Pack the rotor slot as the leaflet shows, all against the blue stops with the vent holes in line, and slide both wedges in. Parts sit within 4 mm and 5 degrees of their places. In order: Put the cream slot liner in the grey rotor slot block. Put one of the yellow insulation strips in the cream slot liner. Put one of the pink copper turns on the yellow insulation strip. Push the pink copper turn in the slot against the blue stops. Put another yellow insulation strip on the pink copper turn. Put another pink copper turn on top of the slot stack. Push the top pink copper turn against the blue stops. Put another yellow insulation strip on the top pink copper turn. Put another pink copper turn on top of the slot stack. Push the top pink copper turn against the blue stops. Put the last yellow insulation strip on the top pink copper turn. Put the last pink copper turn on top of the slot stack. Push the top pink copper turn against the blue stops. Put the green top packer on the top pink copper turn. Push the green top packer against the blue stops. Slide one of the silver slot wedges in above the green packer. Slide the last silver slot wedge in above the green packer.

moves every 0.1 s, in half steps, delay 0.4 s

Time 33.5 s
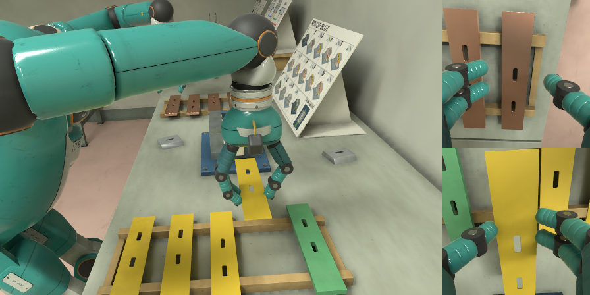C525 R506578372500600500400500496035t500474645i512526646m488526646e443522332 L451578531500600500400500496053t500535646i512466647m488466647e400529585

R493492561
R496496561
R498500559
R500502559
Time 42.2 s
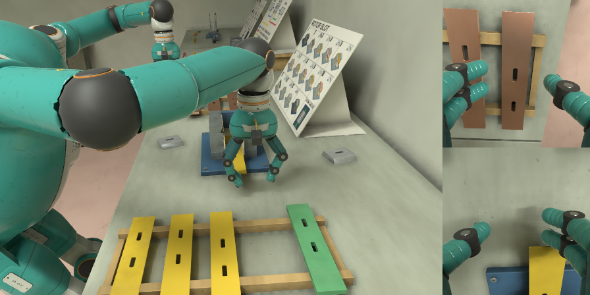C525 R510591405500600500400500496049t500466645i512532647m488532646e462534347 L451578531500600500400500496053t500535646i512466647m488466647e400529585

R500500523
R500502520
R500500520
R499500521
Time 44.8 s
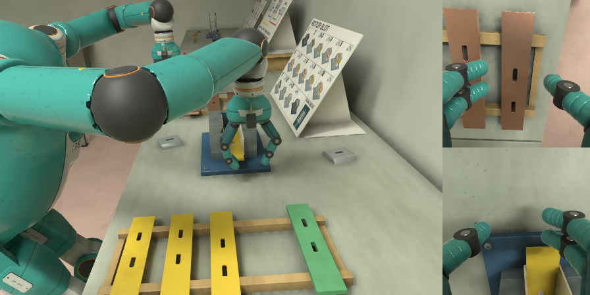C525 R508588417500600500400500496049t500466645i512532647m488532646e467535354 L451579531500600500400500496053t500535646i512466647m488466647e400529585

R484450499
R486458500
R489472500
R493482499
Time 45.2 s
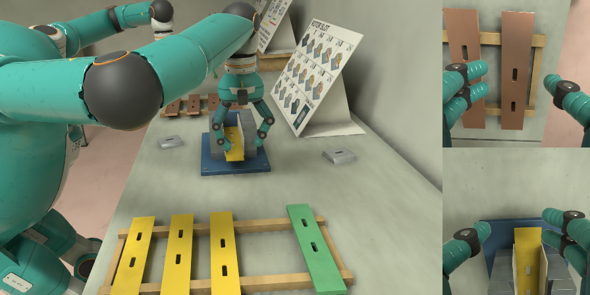C525 R504576417501600500400501496049t500466645i512532647m488532646e466530354 L451579531500600500400500496053t500535646i512466647m488466647e400529585

hold
hold
hold
hold
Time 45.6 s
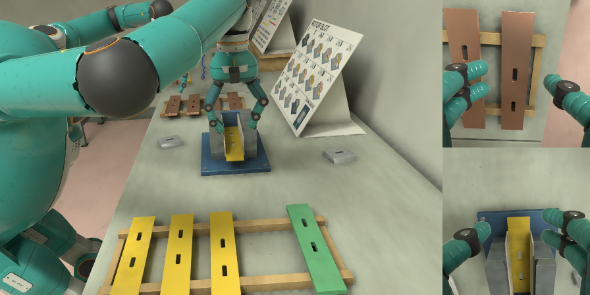C525 R501567417500600500400500496049t500466645i512532647m488532646e465526353 L451579531500600500400500496053t500535646i512466647m488466647e400529585

R499500499 B501501499
R496500499 B503502498
R493500499500498500500 B505503497
R493500499 B506503496
R491500497500498500500 B508504495
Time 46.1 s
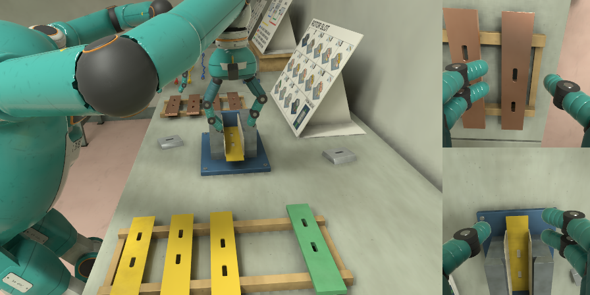C525 R501566416500600500400500496049t500466645i512532647m488532646e465526353 L451579531500600500400500496053t500535646i512466647m488466647e400529585

R489500494 B509505495
R487502496500498500500 B510506494
R487502496 B511507493
R484500493500496500500 B512507492
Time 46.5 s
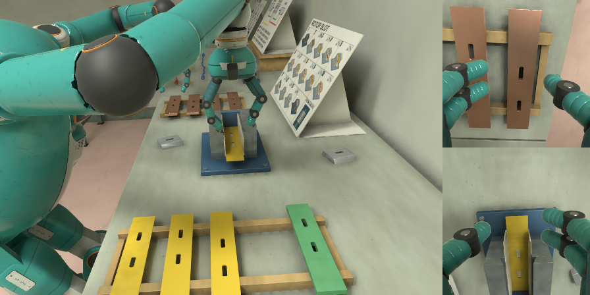C525 R501566416500600500400500496049t500466645i512532647m488532646e465526353 L454579532500600500400500497053t500535646i512466647m488466647e403529586

R483500494 B513507492
R483500494500496500500 B513508492
R483500494500496500500 B514508492
R480498494 B514508491
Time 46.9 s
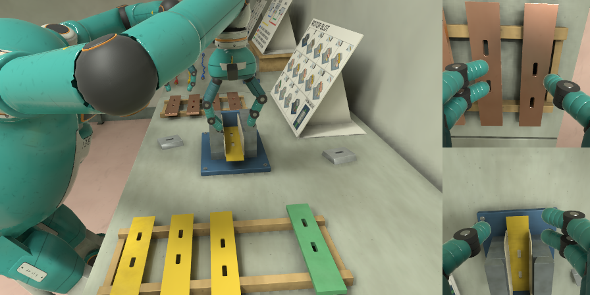C525 R501566416501600500400501497049t500466645i512532647m488532646e466526353 L459579534500600500400500499053t500535646i512466647m488466647e409529589

R482500493500496500500 B514508491
R483500492 B514508491
R482500493500496503500 B514508491
R483500494 B513508492
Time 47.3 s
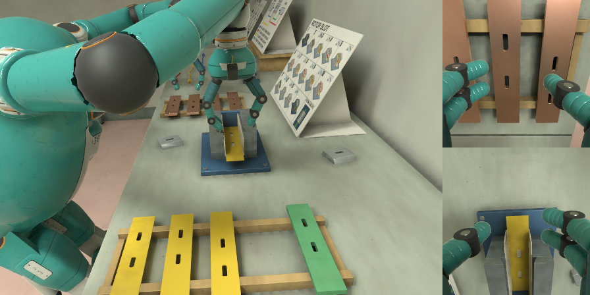C525 R501566417501600500400501496049t500466645i512532647m488532646e466525353 L466579537500600500400500502053t500535646i512466647m488466647e417529593

R483500494500498500500 B512507492
R483500494500496500500 B512507493
R486500494 B511506493
R490500496500498500500 B510506494
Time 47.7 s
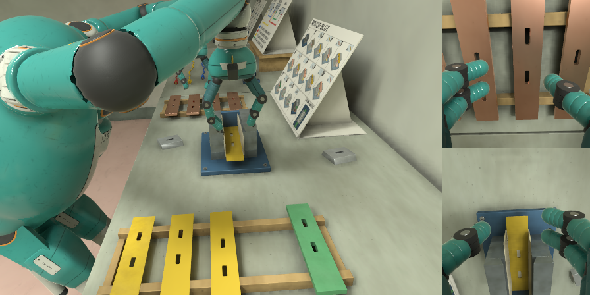C525 R501566416500600500400500496049t500466645i512532647m488532646e465525353 L473579539500600500400500505053t500535646i512466647m488466647e426529596

R490500496 B509505495
R489500497500498500500 B507504496
R491500497 B505503496
R494500497 B504502497
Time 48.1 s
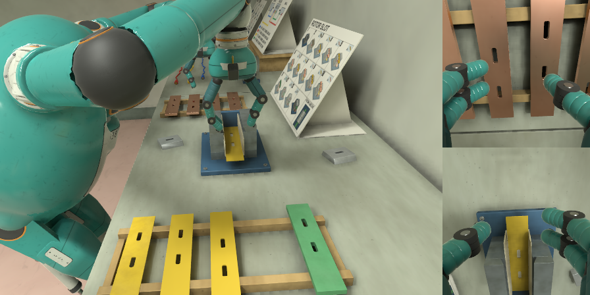C525 R501566416500600500400500497049t500466645i512532647m488532646e465524353 L479579541500600500400500507053t500535646i512466647m488466647e433529599

R496500499 B503502498
R499500499
hold
hold
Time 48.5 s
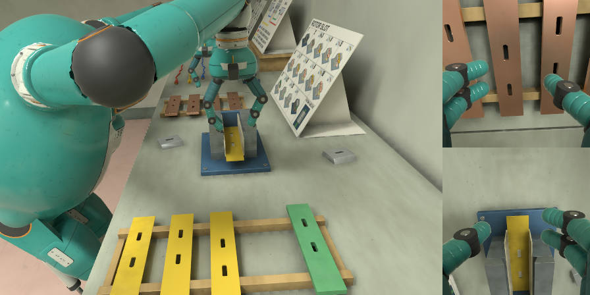C525 R501566417500600500400500497049t500466645i512532647m488532646e465523353 L483579542500600500400500508053t500535646i512466647m488466647e438529601

hold
hold
hold
R497500509 L504498504500496500500t500507500i500493500m500493500
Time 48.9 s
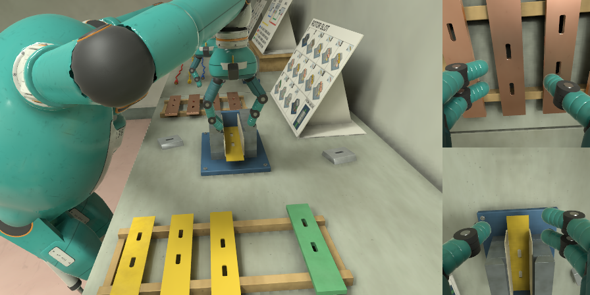C525 R501566417500600500400500497049t500466645i512532647m488532646e465523353 L483579542500600500400500508053t500535646i512466647m488466647e439529601

R493500518 L509496508500492500500t500511500i500489500m500489500
R487500535 L517494520500484500500
R482502552 L526490528500478500500
R476502567 L528488534500472500500
R475502574 L533488535500468500500
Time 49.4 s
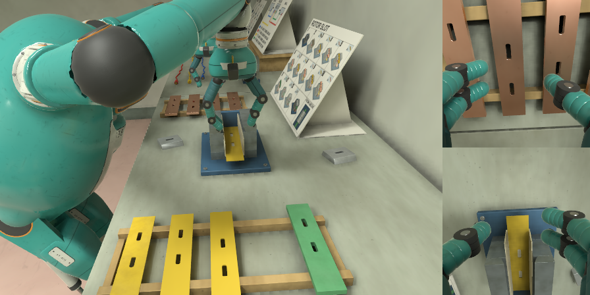C525 R501566418500600500400500497049t500466645i512532647m488532646e466524354 L484578542500600500400500506058t500538646i512463647m488463647e439529601

R472502577 L536486538500466500500
R469504577 L537486539500464500500
R471502575 L537486539501466499500
R474500575 L537488539501468499500
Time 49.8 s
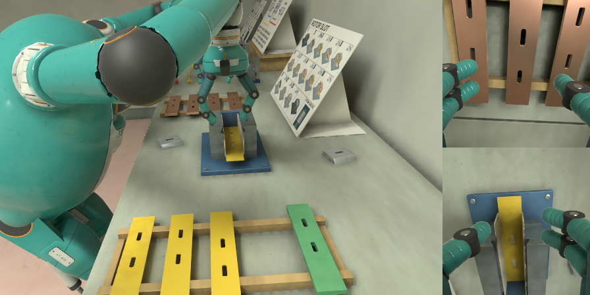C525 R497566428500600500400500497049t500466645i512532647m488532646e472525359 L488577547499600500400499492073t500546646i512455647m488455647e438528602

R472500577e540496570 L533490538500470500500
R469500577e536494575 L526490534500474500500
R469504577e532494576 L517492523501482499500
R472506577 L513496513501488499500
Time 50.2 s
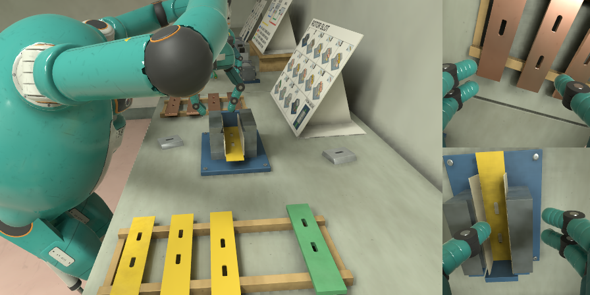C525 R491567444500600500400500497049t500466645i512532647m488532646e483526372 L496573556499600500406499466074t500546646i512455647m488455647e439528601

R474506575
R471508575
R472510574
R472512574
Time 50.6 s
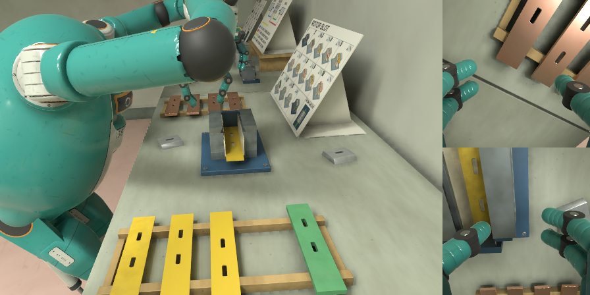C525 R484567461500600500400500497049t500466645i512532647m488532646e491525388 L502571563499600500414499449074t500546646i512455647m488455647e439527601

R471516572
R469520574
R468520572
R464520571
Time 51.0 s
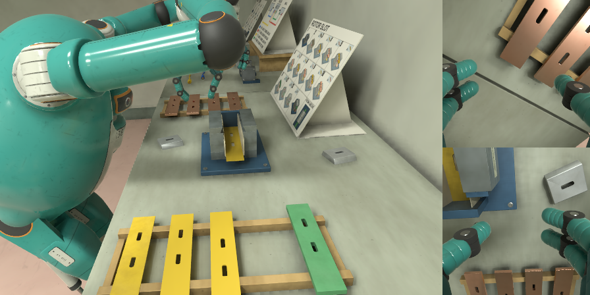C525 R478569477500600500400500497049t500466645i512532647m488532646e495525406 L502571563500600500415500447074t500546646i512455647m488455647e440527601

R465520569
R466520571
R469520571
R468520572
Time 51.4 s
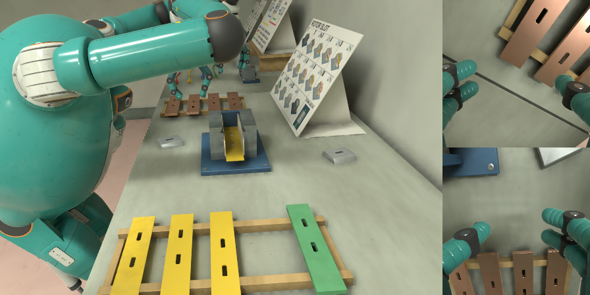C525 R471573493500600500400500497049t500466645i512532647m488532646e496526423 L502571563500600500415500447074t500546646i512455647m488455647e440527601

R468520572
R468522572
R469522568
R471520567
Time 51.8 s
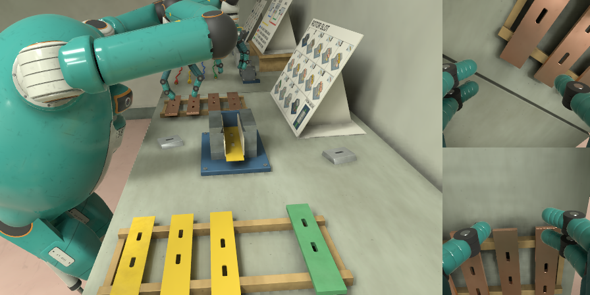C525 R464577508500600499400500497049t500466645i512532647m488532646e492527440 L502571563500600500415500447074t500546646i512455647m488455647e440527601

R472518562
R476518555
R483514540
R490508524
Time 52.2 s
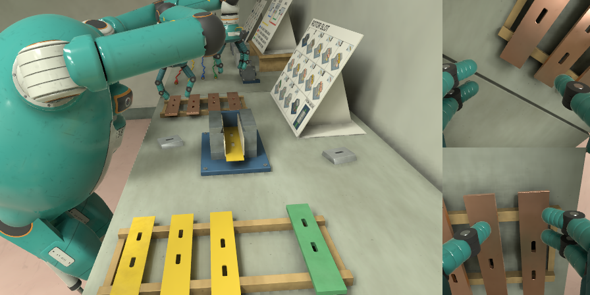C525 R457582524500600499400500497049t500466645i512532647m488532646e486529456 L502571563500600500415500447074t500546646i512455647m488455647e440527601

R497504511
hold
hold
hold
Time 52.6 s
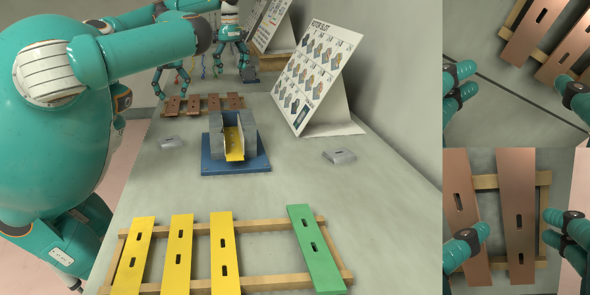C525 R452586536500600500400500497049t500466645i512532647m488532646e478530467 L502571563500600500415500447074t500546646i512455647m488455647e440527601

R500502500
R500506500
R500512500
R500516500
R500518500
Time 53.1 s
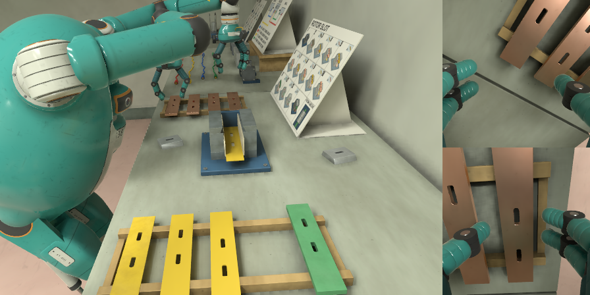C525 R451586537500600500400500497049t500466645i512532647m488532646e478530467 L502571563500600500415500447074t500546646i512455647m488455647e440527601

R499520499
R497522500
R499522501
R500520500
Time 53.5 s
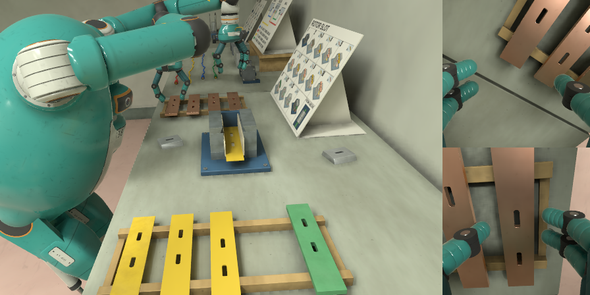C525 R451589537500600500400500497049t500466645i512532647m488532646e478532467 L502571563500600500415500447074t500546646i512455647m488455647e440527601

R500518500
R500512500
R500506500
hold
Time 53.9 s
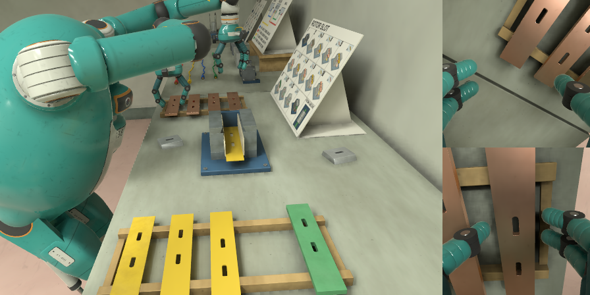C525 R451593537500600500400500497049t500466645i512532647m488532646e478534467 L502571563500600500415500447074t500546646i512455647m488455647e440527601

hold
hold
Rt500508500i500492500m500492500
Rt500502500i500498500m500498500
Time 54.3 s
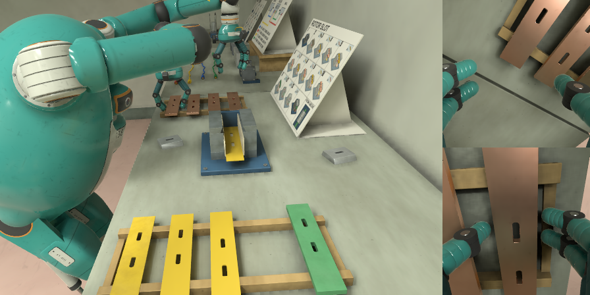C525 R451596537500600500400500497049t500466645i512532647m488532646e478536467 L502571563500600500415500447074t500546646i512455647m488455647e440527601

Rt500511498i500491499m500492499
Rt500504500i500495500m500495500
Rt500501500
Rt500506499i500495499m500496499
Rt500517494i500488496m500488496
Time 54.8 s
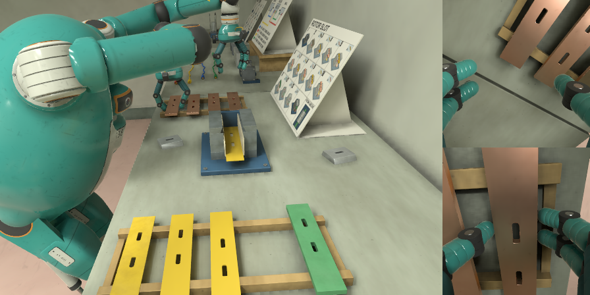C525 R451596537500600500400500497041t500470645i512528647m488528646e478536467 L502571563500600500415500447074t500546646i512455647m488455647e440527601

Rt500527489i500480493m500481493
Rt500527489i500480493m500480493
R500500500t500527489i500479493m500480493
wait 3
R500496500
R500494500
R500490500
R500486500
R500484500
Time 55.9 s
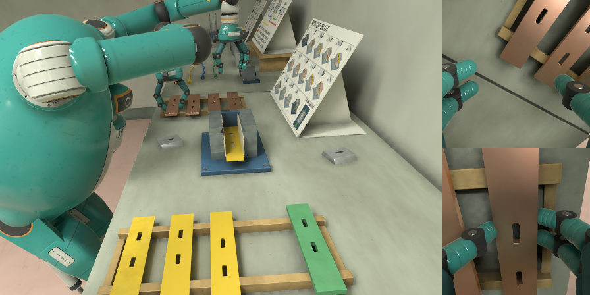C525 R451596537500600500400500497034t500474644i512525646m488525646e478536467 L502571563500600500415500447074t500546646i512455647m488455647e440527601

R500484500
R500484500
R500482500
R501484501
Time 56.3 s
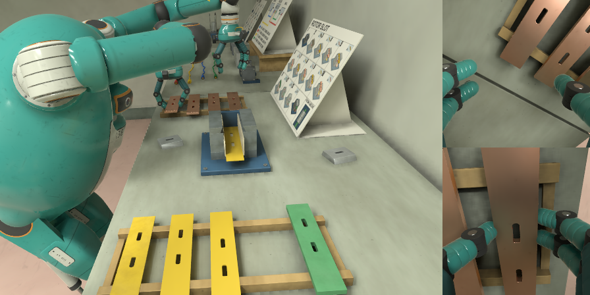C525 R451594537500600500400500497034t500474644i512525646m488525646e478535467 L502571563500600500415500447074t500546646i512455647m488455647e440527601

R500488500
hold
R500494500
hold
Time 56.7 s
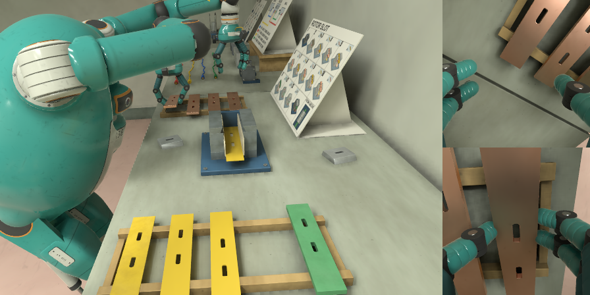C525 R451591537500600500400500497034t500474644i512525646m488525646e478533467 L502571563500600500415500447074t500546646i512455647m488455647e440527601

hold
hold
hold
R499496501
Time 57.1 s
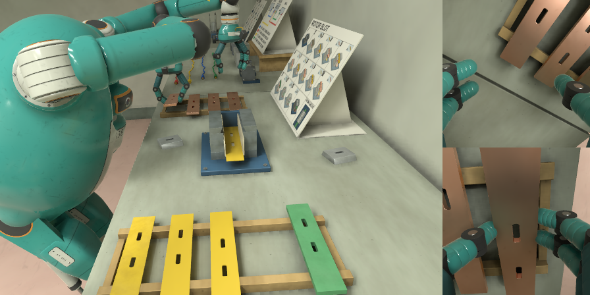C525 R451590537500600500400500497034t500474644i512525646m488525646e478532467 L502571563500600500415500447074t500546646i512455647m488455647e440527601

R499494501
R500490500
R500490500
R500488500
R499488501
R500488500
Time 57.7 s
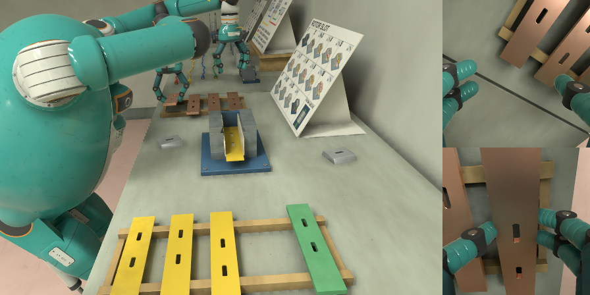C525 R451590537500600500400500497034t500474644i512525646m488525646e478532468 L502571563500600500415500447074t500546646i512455647m488455647e440527601

R500490500
R500490500
R500492500
hold
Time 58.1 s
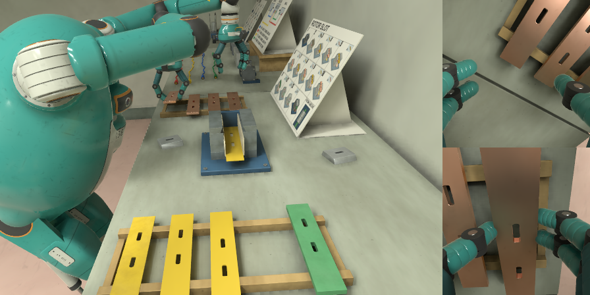C525 R451588537500600500400500497034t500474644i512525646m488525646e478531468 L502571563500600500415500447074t500546646i512455647m488455647e440527601

hold
R500492497
R503488494
R504484490
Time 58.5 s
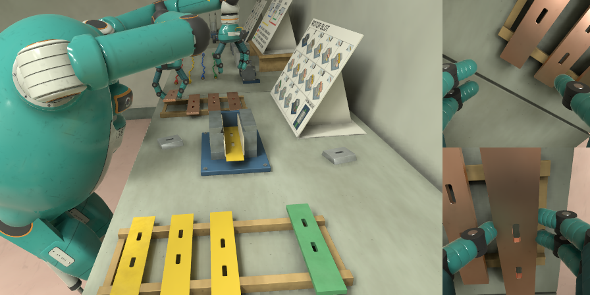C525 R451586537500600500400500497034t500474644i512525646m488525646e478531468 L502571563500600500415500447074t500546646i512455647m488455647e440527601

R507478487
R507474484
R508470483
R510468482
R510470479
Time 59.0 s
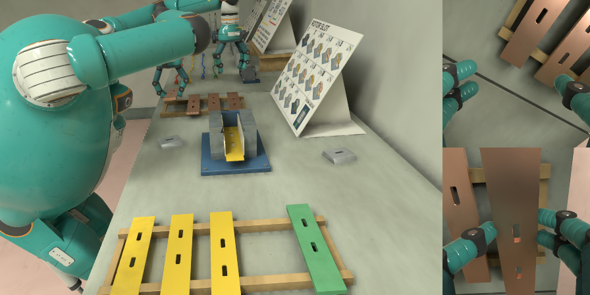C525 R452585536500600500400500497034t500474644i512525646m488525646e479530467 L502571563500600500415500447074t500546646i512455647m488455647e440527601

R510472479
R510474479
R511476477
R511478477
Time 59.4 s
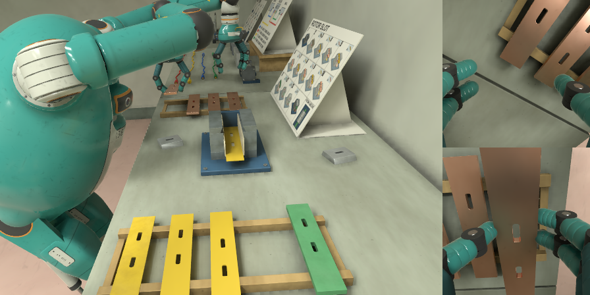C525 R454579533500600500400500497034t500474644i512525646m488525646e481527463 L502571563500600500415500447074t500546646i512455647m488455647e440527601

R515480473
R517482466
R518486459503500500500
R518488453
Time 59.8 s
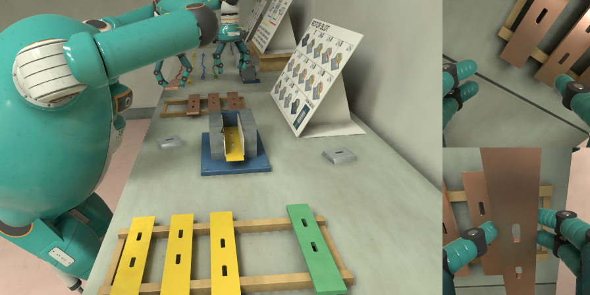C525 R456574528500600500400500497034t500474644i512525646m488525646e483524459 L502571563500600500415500447074t500546646i512455647m488455647e440527601

R521492450
R522496452
R522498452501500501500
R522496452
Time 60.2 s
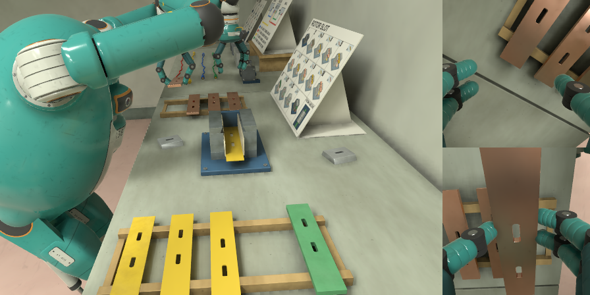C525 R460570519500600501400500497034t500474644i512525646m488525646e488523449 L502571563500600500415500447074t500546646i512455647m488455647e440527601

R521496453
R520498452
R520498452501500499500
R521498453503500500500 Lt500496500i500504500m500504500
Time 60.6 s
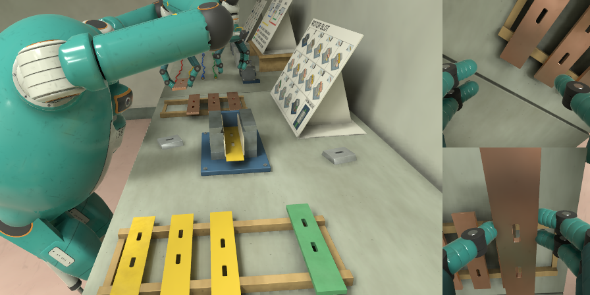C525 R465570509500600502400500497034t500474644i512525646m488525646e493524438 L502571563500600500415500447074t500546646i512455647m488455647e440527601

R521498453 L499498493500498500500t500488500i500512500m500512500
R521498453 L497498483500494500500
R521496453 L498498467500488500500t500497500i500503500m500503500
R522498452 L498500456500484500500t500487497i500510498m500510498
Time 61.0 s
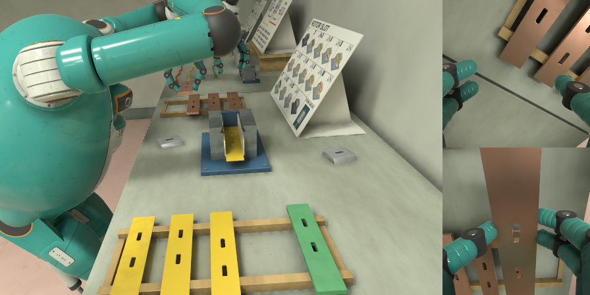C525 R469570500500600502400500497034t500474644i512525646m488525646e495525429 L502571563500600500415500447074t500546646i512455647m488455647e440527601

R521498450503500500500 L498500445500480500500t500496499i500503499m500503499
R520498452 L497498438500478500500t500488497i500510498m500510498e530496479
R520498452 L494498435500478500500t500504501i500499501m500499501e527490479
R521498450 L494498438500478500500i500498501m500498501e530496476
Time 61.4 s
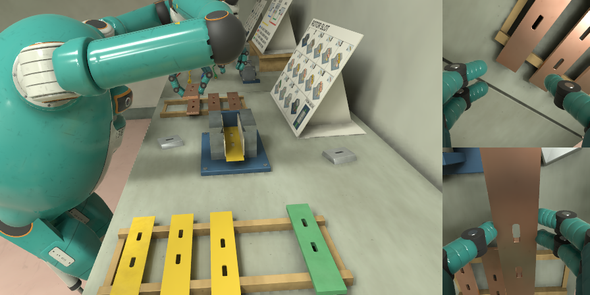C525 R474570488500600503400500497034t500474644i512525646m488525646e496526415 L502571558500600500419500442055t500536646i512464647m488464647e442527599

R521498450 L495498436500478500500
R521498450503500500500 L497500435500476500500
R521498453 L497500435500476500500
R520498455 L497500435500478500500
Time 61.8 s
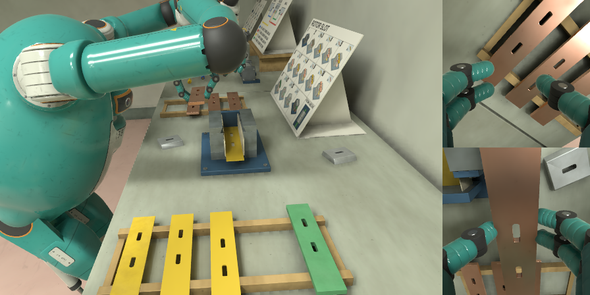C525 R478570479500600505400500497034t500474644i512525646m488525646e496528405 L502571547500600500428500431039t500528644i512471646m488471646e447527596

R517498455 L495500434500478500500
R518498453 L495498434499476499500
R518500453503500500500 L497498435497476500500
R518500456 L497498438499478501500
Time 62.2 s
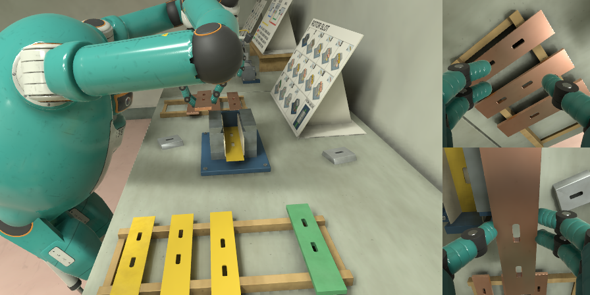C525 R483571468500600506400500497034t500474644i512525646m488525646e493529393 L501571533500600500441500419048t500534645i512468647m488468647e454527589

R520500455 L497498438500478500500
R520498455 L495498439500478500500e527486456
R520498455 L495498436500476500500e527488453
R520500455503500500500 L497500435500476500500e527494450
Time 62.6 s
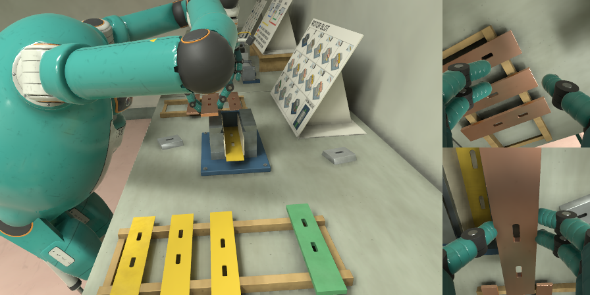C525 R487571458500600507400500497034t500474644i512525646m488525646e489530382 L500571518500600500456500410049t500534645i512468647m488468647e462527581

R518498456 L497500435500478500500
R517498455 L498498434499478499500
R517500455 L497498435499476499500
R517500455 L497496435500476500500
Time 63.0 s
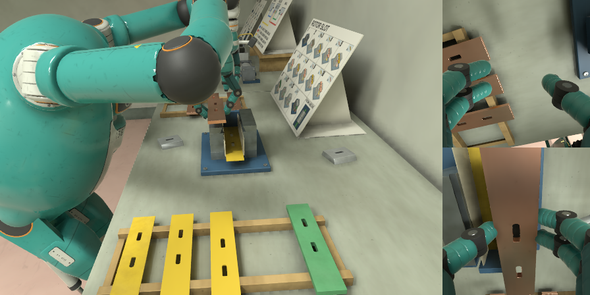C525 R491571449500600507400500497034t500474644i512525646m488525646e484530372 L500570505500600500472500404049t500534645i512468647m488468647e468525571

R517498455501500499500 L495498442500480500500
R517498455503500500500 L495498451500484500500
R517500460 L496500467499488499500
R515500467 L497500480499492499500
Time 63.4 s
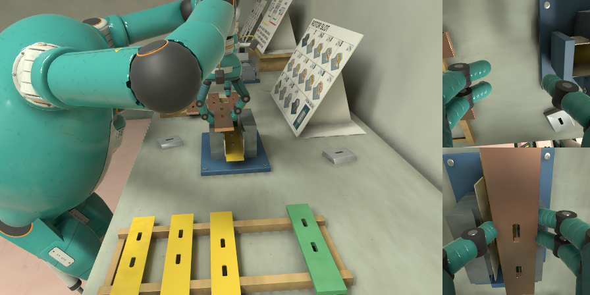C525 R495572439500600508400500497034t500474644i512525646m488525646e477530363 L499570490500600500489500401049t500534645i512468647m488468647e473524560

R511498477 L500500492
R507496487
R503498494
hold
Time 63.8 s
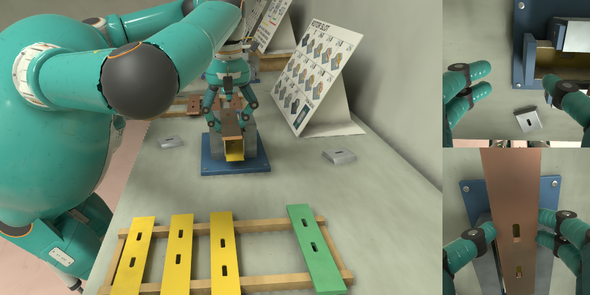C525 R499572429500600509400500497034t500474644i512525646m488525646e470529356 L498570479500600500502500400049t500534645i512468647m488468647e476523550

hold
hold
R500498500501500499500 L500504500
R500500500 L500506500
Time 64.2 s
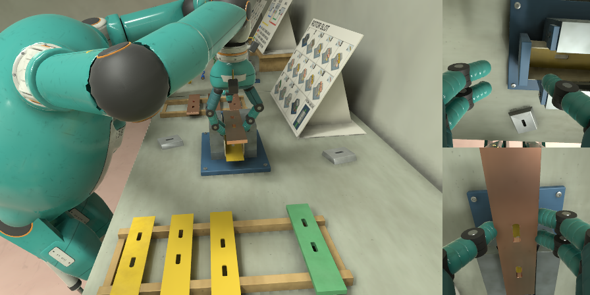C525 R501573426500600509400500497034t500474644i512525646m488525646e468529355 L498570478500600500504500400049t500534645i512468647m488468647e476523549

R500506500503500500500 L500512500
R499510501 L499518501
R499512501503500500500 L499522501
R500514500503500500500 L499524501
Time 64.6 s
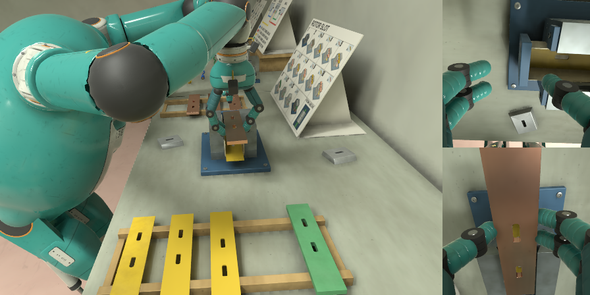C525 R501573426500600509400500497034t500474644i512525646m488525646e468529355 L499570478500600500504500400049t500534645i512468647m488468647e476523549

R500514500 L499524501
R500512500 L499524501
R499510501 L500524500
R499510501 L501526499
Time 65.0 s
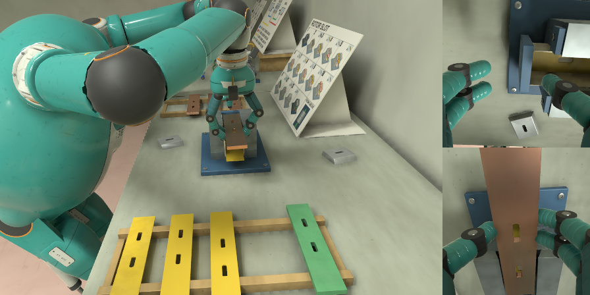C525 R501576426500599511400500497034t500474644i512525646m488525646e467529354 L498574479500600500504500400049t500534645i512468647m488468647e476525550

R500510500 L501526499
R500510500 L499526501
R499512501 L499524501
R499512501 L499522501
